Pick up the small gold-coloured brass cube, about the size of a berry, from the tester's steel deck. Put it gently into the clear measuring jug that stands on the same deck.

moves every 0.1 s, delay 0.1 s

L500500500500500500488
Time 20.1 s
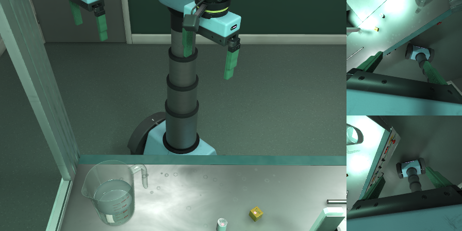C545 R445611446499600501430499571110e410582507 L521604397499600500429500571110e592547420

L503505497
L507512493500501500477
L512522487499501501500
L518531482499502501488
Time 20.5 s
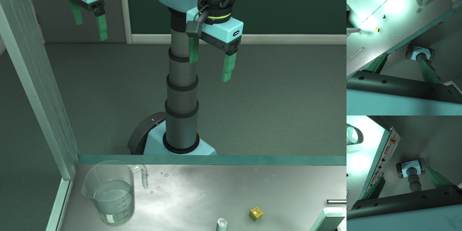C545 R445611446499600501430499571110e410582507 L522608395499600499430500571086e593549420

L521538480499502501500
L522540479499503501488
L521541477499503501500e515566500
L520542474498503501488e508574502
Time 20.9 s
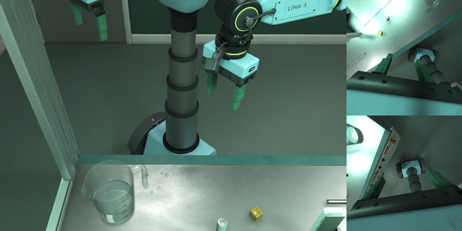C545 R445611446499600501430499571110e410582507 L531624386497600498433499574062e600566419

L521544473498503501500e505565507
L521542474498503501500
L521541476498503501500
L521541476498503501500
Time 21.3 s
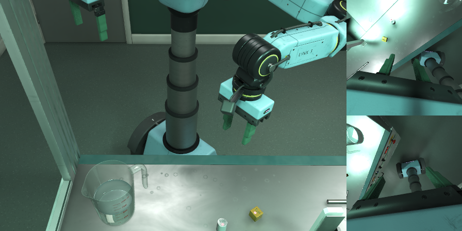C545 R445611446499600501430499571110e410581507 L540642375495600497436499577050e602592421

L520540476498503501500
L520541476498503501500
L520541477498503501500
L520541479499503501500
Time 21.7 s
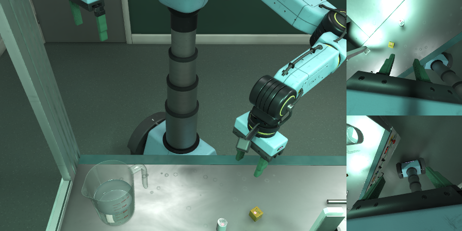C545 R445611446499600501430499571110e410582507 L549660365493600495440500580050e602600424

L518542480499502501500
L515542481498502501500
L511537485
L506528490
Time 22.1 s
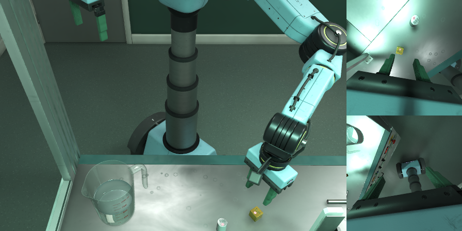C545 R445611446499600501430499571110e410582507 L556678357491599494443499582050e598609424

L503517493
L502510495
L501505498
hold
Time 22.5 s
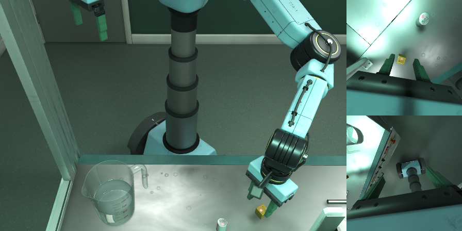C545 R445611446499600501430499571110e410581507 L557685355491599494443500582050e594614424

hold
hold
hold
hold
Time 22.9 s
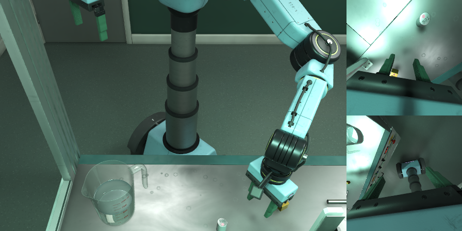C545 R445611446499600501430499571110e410581507 L557685355491599494443500582050e594615424

L509499503
L520498507
L531498511
L535499513
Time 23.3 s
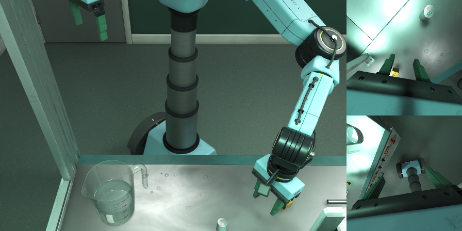C545 R445611446499600501430499571110e410582507 L563685357491599494443500582050e597612425

L530499511
L522499509
L514500506
L508500503
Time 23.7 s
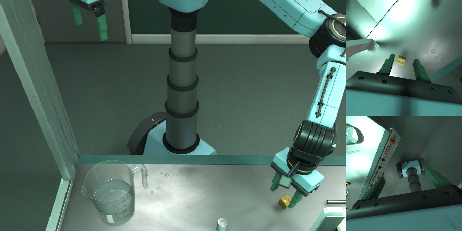C545 R445611446499600501430499571110e410582507 L575685361491599493443500582050e606607430

L503501502
L501501501
hold
hold
L508503504501504500500
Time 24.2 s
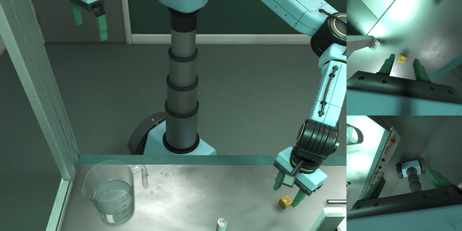C545 R445611446499600501430499571110e410582507 L576685362491599494443500582050e607606431

L514507507501508500500
L510514506500508500500
L503520502500506500500
L499520500
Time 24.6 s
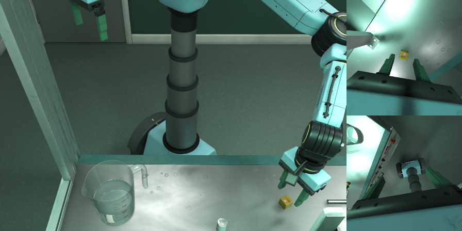C545 R445611446499600501430499571110e410582507 L580688364491599495450500587050e608607433

L499515499
L500508500
L500502500
hold
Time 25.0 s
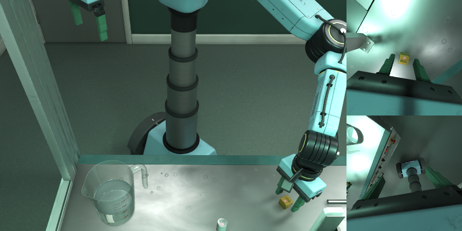C545 R445611446499600501430499571110e410582507 L580694364490599496452499588050e605611432

hold
L500500500500500500460
L500500500500500500460
L500500500500500500460
L500500500500500500465
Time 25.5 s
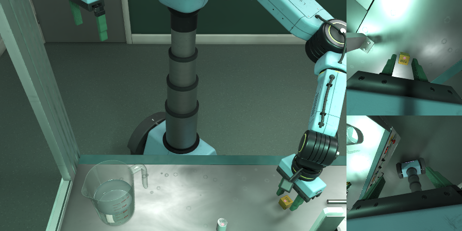C545 R445611446499600501430499571110e410582507 L580694364490599496452499588035e605611432

hold
hold
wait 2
L499488500
L496476499
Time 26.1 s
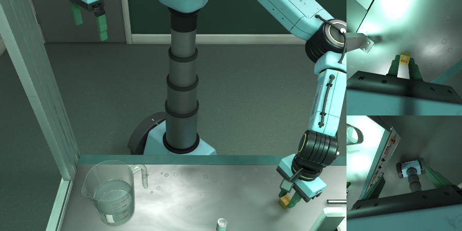C545 R445611446499600501430499571110e410582507 L580694364491599496452499588025e605611432

L482468499
L466467500e500482491
L455471499e493485486
L449477498
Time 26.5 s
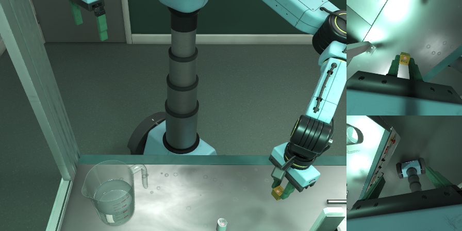C545 R445611446499600501430499571110e410581507 L570681364491599495452500588024e607604430

L447481498
L447482498
L448482498
L448481498
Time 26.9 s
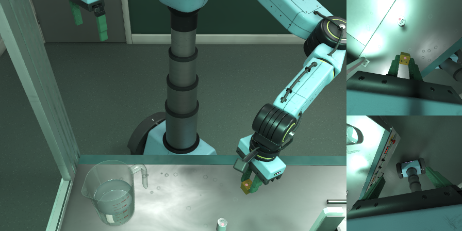C545 R445611446499600501430499571110e410581507 L547673363491599496452499588024e600605423

L447481498
L446482498499501501500
L446482497
L447482497
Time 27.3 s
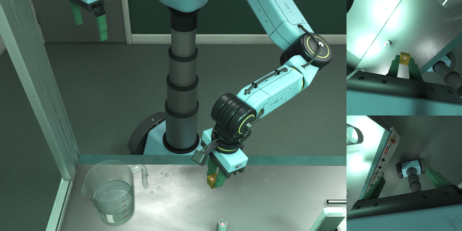C545 R445611446499600501430499571110e410581507 L525665362490599495453500588024e585613417

L447483498
L447483500
L449484499
L448484498
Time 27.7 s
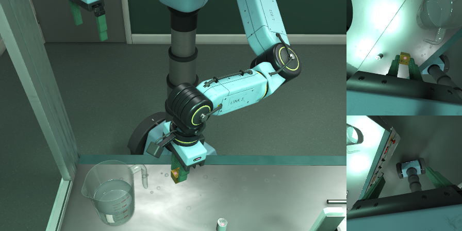C545 R445611446499600501430499571110e410581507 L502658361490599495453500588024e566616412

L447486498
L445488498
L446491497
L450494497
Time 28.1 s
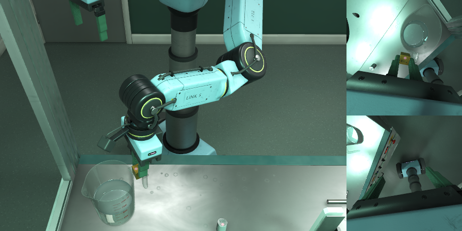C545 R445611446499600501430499571110e410581507 L479652360490599495453500588024e544613409

L459500498
L472506498
L485508499
L495507499
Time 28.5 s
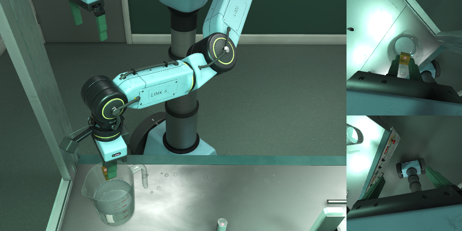C545 R445611446499600501430499571110e410581507 L463653359490599495453500588024e525608410

L499504500
hold
hold
hold
L501510500
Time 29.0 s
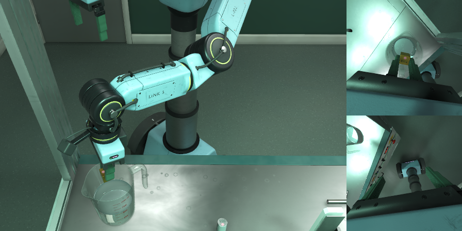C545 R445611446499600501430499571110e410581507 L462655359490599495453500588024e523608411

L501521501
L500531502
L499535502
L499536503
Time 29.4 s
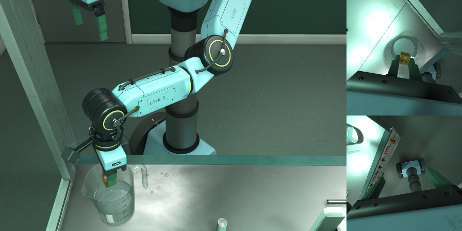C545 R445611446499600501430499571110e410581507 L463662359490599495453500588024e523610412

L499531502
L499524500
L500518500
L500513500
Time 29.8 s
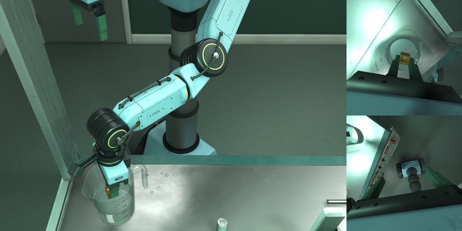C545 R445611446499600501430499571110e410581507 L462676360490599495453500588024e520614415

L500512500
L500507500
hold
hold
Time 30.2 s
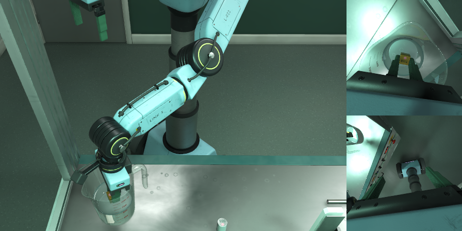C545 R445611446499600501430499571110e410581507 L462681360490599495453500588025e518614416

hold
L500500500500500500515
L500500500500500500512
hold
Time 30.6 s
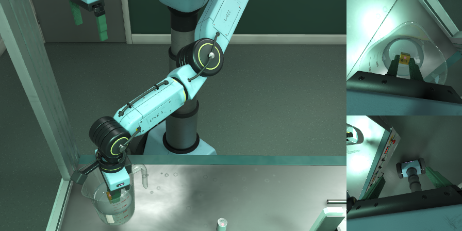C545 R445611446499600501430499571110e410581507 L462681360490599495453500588034e518614416

hold
L500494500
L500483500
L500469499
